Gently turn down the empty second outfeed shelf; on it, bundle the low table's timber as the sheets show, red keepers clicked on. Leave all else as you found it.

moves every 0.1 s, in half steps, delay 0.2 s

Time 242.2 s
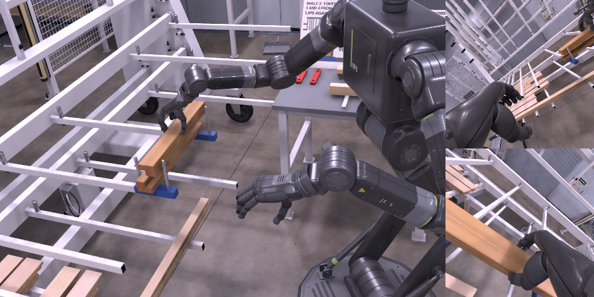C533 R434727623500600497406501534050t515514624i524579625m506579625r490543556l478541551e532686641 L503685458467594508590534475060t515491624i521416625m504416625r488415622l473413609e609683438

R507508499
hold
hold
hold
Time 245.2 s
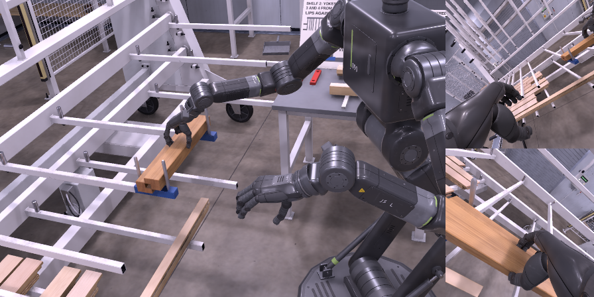C533 R436737622499600496406501534050t515514624i525579625m506579625r490543556l478541551e535689639 L503685458467594508590534475060t515491624i521416625m504416625r488415622l473413609e609683438

R502496501501500498500
hold
hold
hold
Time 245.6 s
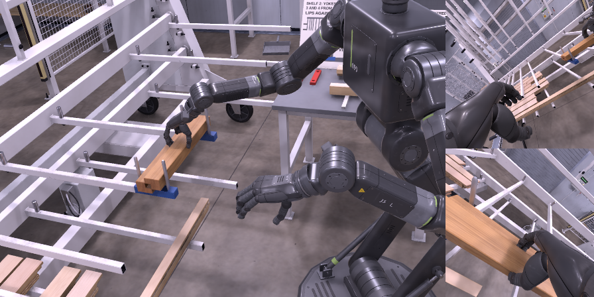C533 R436737622500600497406501534050t516514624i525579625m506579625r490543556l478541551e535689639 L503685458467594508590534475060t515491624i521416625m504416625r488415622l473413609e609683438

R502490501
R502482501501500498500
R501476503
R501472503503500499500
R501480503
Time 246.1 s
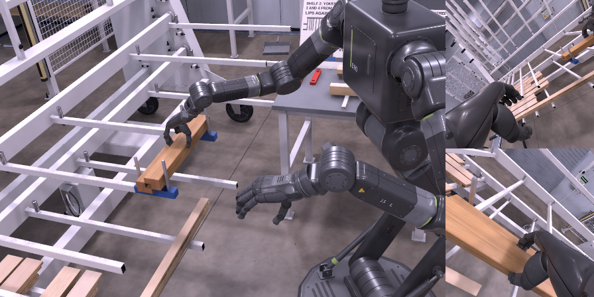C533 R436736622501600498406501534050t516514624i525579625m506579625r490543556l478541551e534688639 L503685458467594508590534475060t515491624i521416625m504416625r488415622l473413609e609683438

R500486500501498498500
hold
hold
hold
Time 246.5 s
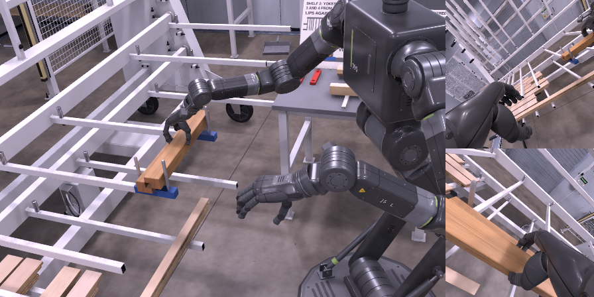C533 R436734622502600499406502534050t516514624i525579625m506579625r490543556l478541551e534688639 L503685458467594508590534475060t515491624i521416625m504416625r488415622l473413609e609683438

hold
R504500502497500501500
R505506503495502502500
R504510502495502502500
R503508499
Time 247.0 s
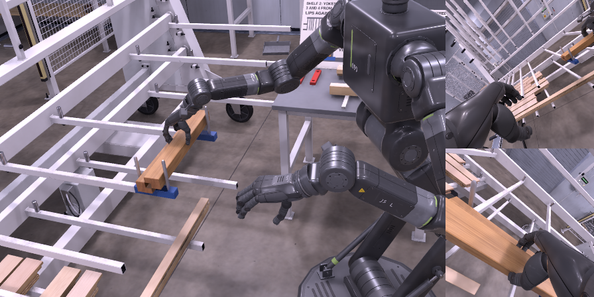C533 R436734622501600498406502534050t516514624i525579625m506579625r490543556l478541551e534688639 L503685458467594508590534475060t515491624i521416625m504416625r488415622l473413609e609683438

R503504499
hold
hold
hold
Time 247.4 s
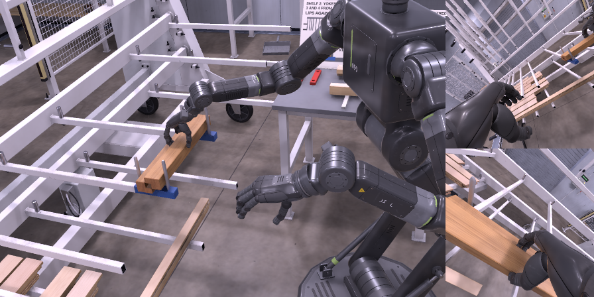C533 R436737622501600496406502535050t515514624i525579625m506579625r490543556l478541551e535689639 L503685458467594508590534475060t515491624i521416625m504416625r488415622l473413609e609683438

R503494499503498499500
R503494497505500498500
hold
hold
hold
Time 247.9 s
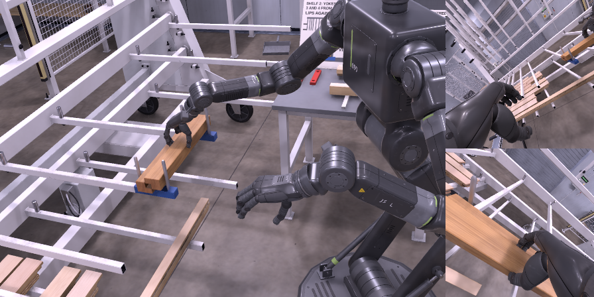C533 R436737622501600498406502535050t515514624i525579625m506579625r490543556l478541551e534689639 L503685458467594508590534475060t515491624i521416625m504416625r488415622l473413609e609683438

R500496500
R495496502
R492494503
R489498504t502526495i498487498m499488497
Rt500509499i499496499m500496499
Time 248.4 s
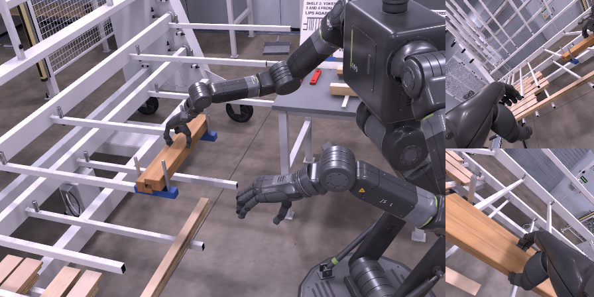C533 R436737622501600499406502535050t515514624i525578625m506579625r490543556l478541551e534688638 L503685458467594508590534475060t515491624i521416625m504416625r488415622l473413609e609683438

Rt500501500i500502500m500501500
Rt500501500m500503501
Rt500501500i501503501m500504501
Rt500496499i500505500m500506500r500499502l500499501
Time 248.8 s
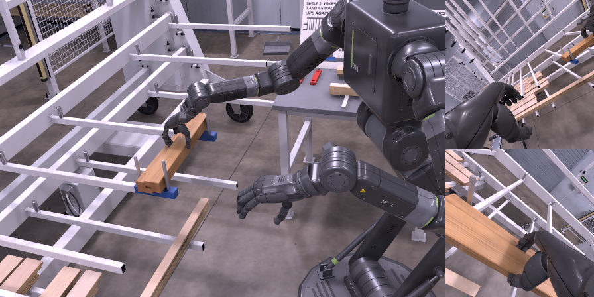C533 R435737622501600499406502535053t515510625i525578625m506578625r490543556l478541551e533688638 L503685458467594508590534475060t515491624i521416625m504416625r488415622l473413609e609683438

Rt500497500i499503500m500503500r500498504l500498505
Rt500499500m500502500r500499503
R502500501501500503500r500499506
R504502502503500508500t500502500r500499505l501500502
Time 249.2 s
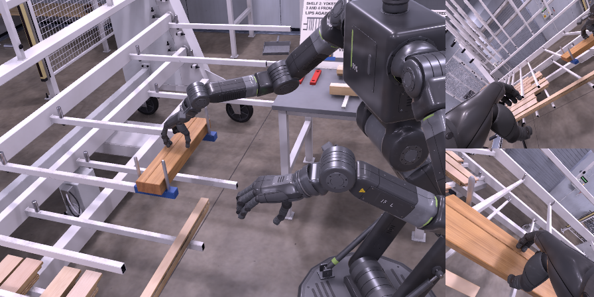C533 R434737623501600499406502535059t515509624i525583625m506583625r490542558l478540552e533688638 L503685458467594508590534475060t515491624i521416625m504416625r488415622l473413609e609683438

R504504500506500516500r500499505
R507506499507500519500r500500502l501500502
R505506498508500521500r500500502l500500502
R507508499508500521500r500500501
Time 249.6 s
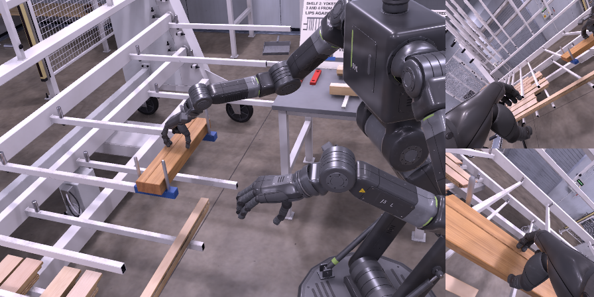C533 R434737623495600501406494535058t515510624i524583625m506583625r490540565l479539557e536690639 L503685458467594508590534475060t515491624i521416625m504416625r488415622l473413609e609683438

R506510501507500523500l500500502e529516509
R506512501507500523500
R504508502508500521500t501503500
R503506499505500513500t501504500
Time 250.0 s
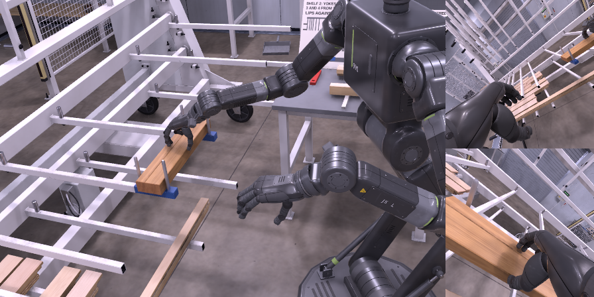C533 R435739622480598506408479534060t515508624i524583625m506583625r490540566l479539559e542693640 L504685458467594508590534475060t515491624i521416625m504416625r488415622l473413609e609683438

R503502499t501501500i500504500m500503500
R505500498t500496501i500508500m500507500
R507500499t500495501
R507500499t500495500
